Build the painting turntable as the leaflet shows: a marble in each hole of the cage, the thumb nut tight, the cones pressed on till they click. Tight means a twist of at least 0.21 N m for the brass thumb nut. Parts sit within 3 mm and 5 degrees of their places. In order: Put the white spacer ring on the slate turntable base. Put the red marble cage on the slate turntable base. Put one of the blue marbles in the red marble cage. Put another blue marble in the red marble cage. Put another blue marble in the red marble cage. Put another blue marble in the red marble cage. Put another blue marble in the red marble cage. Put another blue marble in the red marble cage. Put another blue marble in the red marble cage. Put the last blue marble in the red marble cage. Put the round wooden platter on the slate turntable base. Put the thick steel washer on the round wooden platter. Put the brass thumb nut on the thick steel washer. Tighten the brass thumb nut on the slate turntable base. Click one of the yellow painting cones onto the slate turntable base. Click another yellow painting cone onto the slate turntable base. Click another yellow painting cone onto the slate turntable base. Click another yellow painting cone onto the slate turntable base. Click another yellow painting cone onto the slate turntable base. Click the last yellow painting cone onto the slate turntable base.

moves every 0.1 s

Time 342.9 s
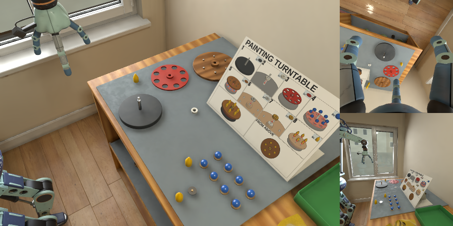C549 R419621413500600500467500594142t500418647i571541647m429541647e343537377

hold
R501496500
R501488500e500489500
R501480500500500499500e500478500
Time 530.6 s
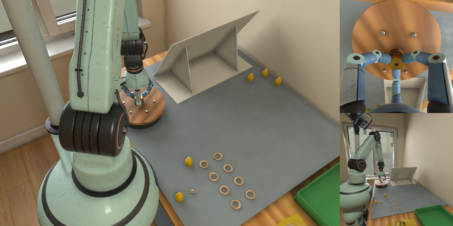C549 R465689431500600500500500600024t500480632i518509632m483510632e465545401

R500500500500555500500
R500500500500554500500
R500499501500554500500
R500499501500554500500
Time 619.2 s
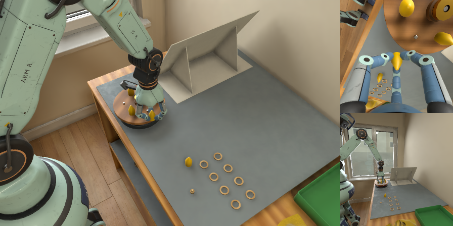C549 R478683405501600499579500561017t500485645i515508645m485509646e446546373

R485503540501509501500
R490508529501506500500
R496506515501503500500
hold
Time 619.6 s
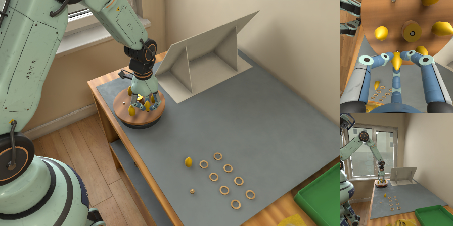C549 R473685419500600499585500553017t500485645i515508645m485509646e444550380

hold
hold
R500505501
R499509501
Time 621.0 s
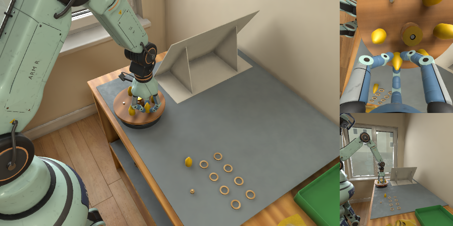C549 R473688419500600500585500553017t500485645i515509645m485509646e445552382

R500504500
R500503500
hold
hold
hold
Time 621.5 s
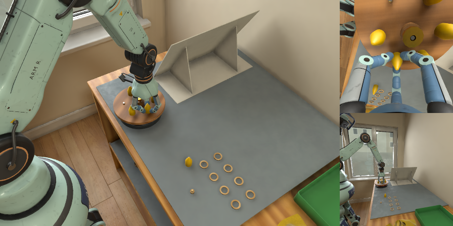C549 R473690420500600500585500553017t500485645i515509645m485509646e446553383

hold
R500502500
R500505500
R500506500
R500507500
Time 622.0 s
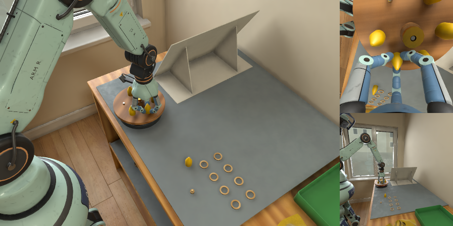C549 R473690420501600500585499553017t500485645i515508645m485509645e446553383

hold
Rt500522487i472484480m528483480
hold
hold
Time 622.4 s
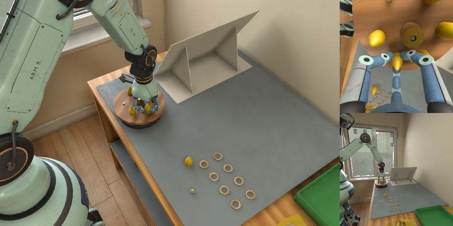C549 R473690420501600500585499553017t500485645i515508645m485509645e446553383

R499502500
R499498500
R500497501
hold
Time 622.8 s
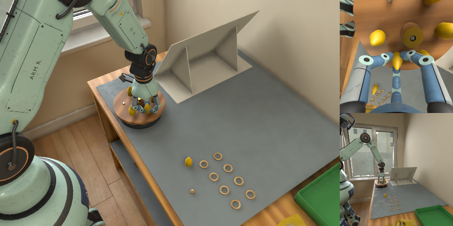C549 R473690420500600500585500553017t500485645i515508645m485509646e446553383

hold
hold
R500501500500499501500t500512494i485491491m516491491
R500503500500498501500t500501500i499500500m501500500
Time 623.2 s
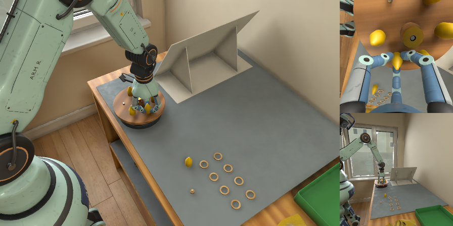C549 R473690420500600500584500554018t500484646i515508646m485509646e446553383

Rt500498500i502501500m498501500
R499499500t500496500i503502500m497502500
R500487500500501500500t500493500i505503500m495503500
R504473497500503500500t500493500i505503500m495503500
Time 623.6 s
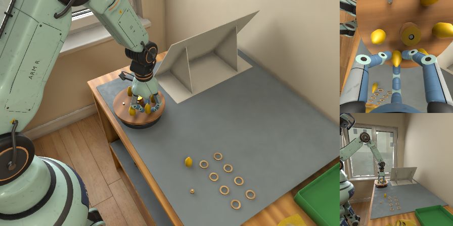C549 R473686420500600500585500553029t500478646i519511646m480512646e445552382

R516471486500508500500i503502501
R529478474500513500500m498500501
R536489465500517500500t500499501
R536499460500519500500
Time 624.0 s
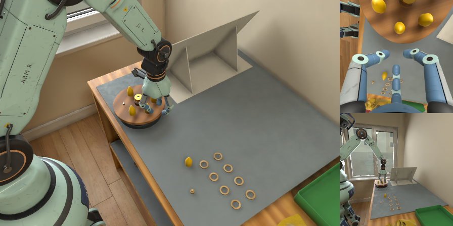C549 R486678407500600501594500534035t500475646i522512647m477513647e446546372

R533505459499519500500
R529507460499519500500
R527508459500519499500
R527509459500519499500
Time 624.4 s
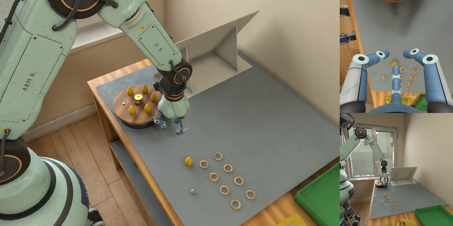C549 R497681392500600501600500510035t500475647i522512647m477512647e454547364

R528512457499518500500
R527515459499517500500
R521517468499514499500
R514518478499510499500
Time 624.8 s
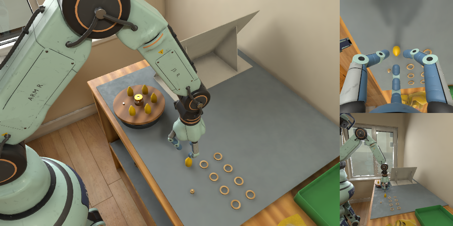C549 R508688373500600500599500483035t500475647i522512647m477512647e463552357

R506512489
hold
hold
R500500501500500500500
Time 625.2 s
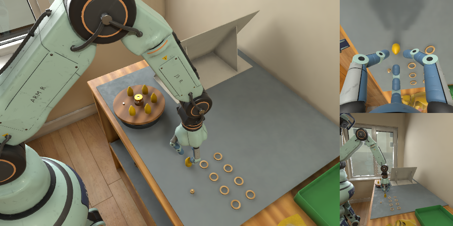C549 R509690372500600500598500481035t500475647i522512647m477512647e466554356

R500500500
hold
R500501500
R499510500
R499519500
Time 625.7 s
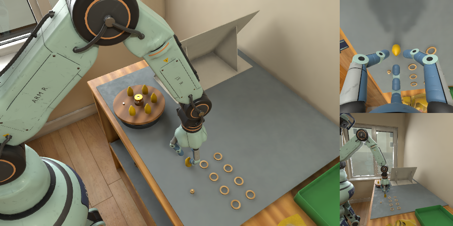C549 R509693371500600500598500481035t500475647i522512647m477512647e467555356

R499523499
R500523499
R500518499
R500513500
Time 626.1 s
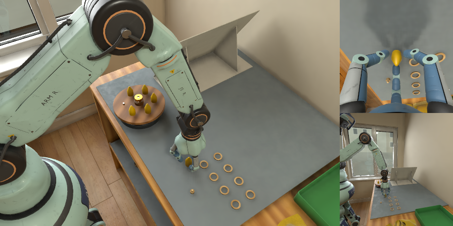C549 R509702371500600500598500481035t500475647i522512647m477512647e472561358

R500507500
hold
hold
Rt500506500i495497500m505498500
hold
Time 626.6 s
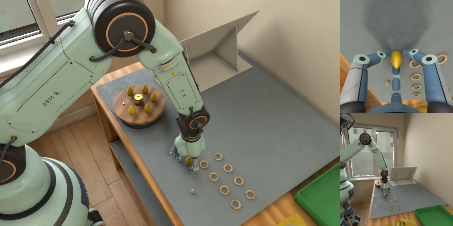C549 R509703371500600500598500481030t500478647i520511647m480512647e472562358

Rt500506500i495497500m505497500
Rt500506500i495497500m505497500
Rt500506500i495497500m505497500
Rt500502499i499499499m502499499
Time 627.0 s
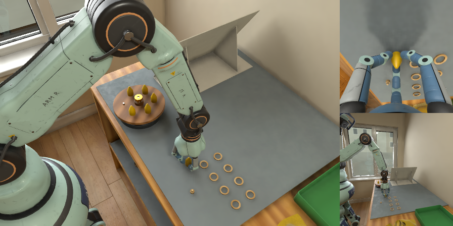C549 R509703371500600500598500481021t500483648i516509648m483509648e472562358

Rt500510495i487493493m513493493
Rt500519489i476486484m524486484
Rt500525484i469482476m531482476
Rm530482477
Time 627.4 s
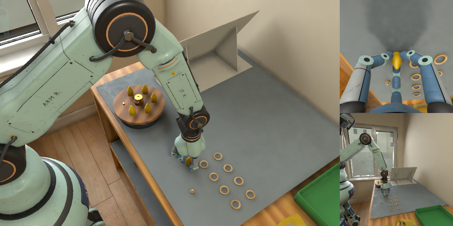C549 R509703371500600500598500481017t500485646i514508646m485509646e472562358

R500499500t500524486i470483477
R500493500
R501487500
R501483500
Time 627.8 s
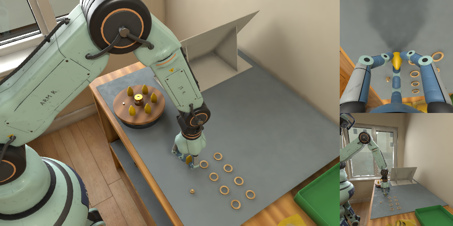C549 R509699371500600500598500481017t500485646i514509646m485509646e471560358

R500483500
R500488500
hold
hold
hold
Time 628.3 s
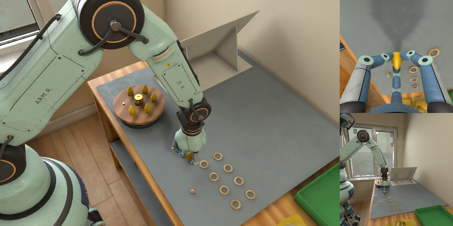C549 R509695371500600500598500481017t500485646i514509646m485509646e468557357

R492490507
R483480516500501500500
R475477524
R470481530500501500500
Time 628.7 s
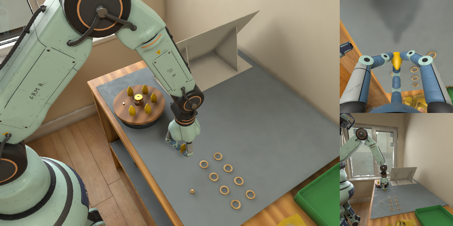C549 R502689377500600500598500480017t500485646i514509646m485509646e462551359

R466482533500502500500
R464482533
R463482535500502501500
R464484537501502501500
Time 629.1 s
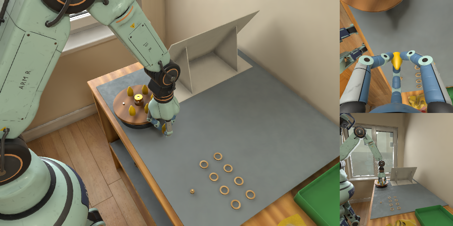C549 R487681392501600499597499477017t500485646i514509646m485509646e450545365

R465487536501502501500
R464489536500502501500
R464489536500502501500
R464490537501502500500
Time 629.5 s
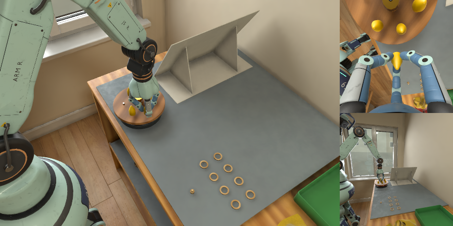C549 R474676406500600499597499475017t500485646i514509646m485509646e439542370

R464496535501502500500
R464502534500502501500t500522487m530482477
R465511532
R468520528501501501500
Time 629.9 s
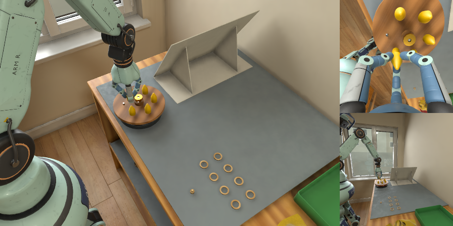C549 R456676424501600499596499472017t500485646i514509646m485509646e433543379

R479525518
R489524510501501500500
R496515504
hold
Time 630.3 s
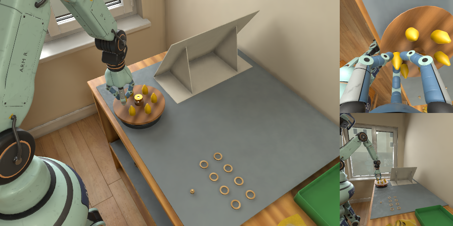C549 R450685429501600500596499470017t500485646i514509646m485509646e432549387

hold
hold
R500504500500500501500
R500507499
